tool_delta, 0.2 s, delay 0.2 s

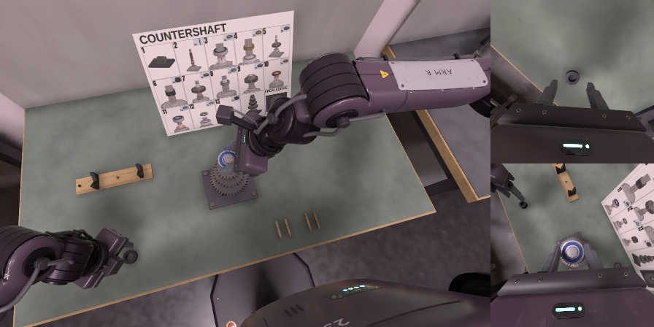R -15 507 200, -50 87 4, 9 0 100, 46. L -280 662 -5, 1 100 0, 47 0 88, 57. Base. Camera 1577, 4 94 35, 100 -5 0

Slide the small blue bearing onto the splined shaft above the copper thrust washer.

R498499505500500500490 L500500500 B500500500
